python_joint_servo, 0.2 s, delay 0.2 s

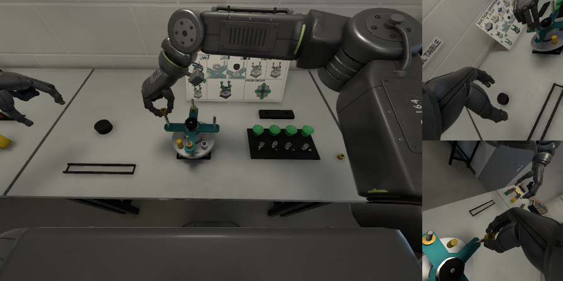R joints 102 11 -94 91 120 -56 -32, 418 132 181, 0 0 -100, -26 97 0, 12, tips 12 26 105, 20 49 105, 6 51 106, -9 35 50, -18 34 45. L joints 125 103 -99 121 100 -79 -4, 381 400 222, 0 0 -100, -91 42 0, 64, tips 12 -1 105, 20 -78 105, 5 -78 105, -9 -34 56, -18 -33 50. Torso joints 686. Base. Head 0 57. Camera 123 2 493, 54 0 -84, 0 -100 0
right.servo_j([1.784, 0.195, -1.634, 1.587, 2.101, -0.973, -0.556])
right.gripper.move(0.012)
right.move_thumb(0.012, 0.026, 0.105)
right.move_index(0.020, 0.049, 0.105)
right.move_middle(0.006, 0.051, 0.106)
right.move_ring(-0.009, 0.035, 0.050)
right.move_little(-0.018, 0.034, 0.045)
left.servo_j([2.181, 1.789, -1.724, 2.113, 1.742, -1.372, -0.067])
left.gripper.move(0.064)
left.move_thumb(0.012, -0.001, 0.105)
left.move_index(0.020, -0.078, 0.105)
left.move_middle(0.005, -0.078, 0.105)
left.move_ring(-0.009, -0.034, 0.056)
left.move_little(-0.018, -0.033, 0.050)
torso.move(0.686)
base.move(0.000, 0.000, 0.000)
head.move(0.001, 0.999)

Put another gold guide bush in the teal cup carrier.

right.servo_j([1.768, 0.195, -1.645, 1.594, 2.084, -0.957, -0.555])
right.gripper.move(0.000)
right.move_thumb(0.012, 0.032, 0.103)
right.move_index(0.020, 0.048, 0.105)
right.move_middle(0.005, 0.047, 0.105)
right.move_ring(-0.009, 0.035, 0.049)
left.gripper.move(0.065)
left.move_index(0.019, -0.078, 0.105)
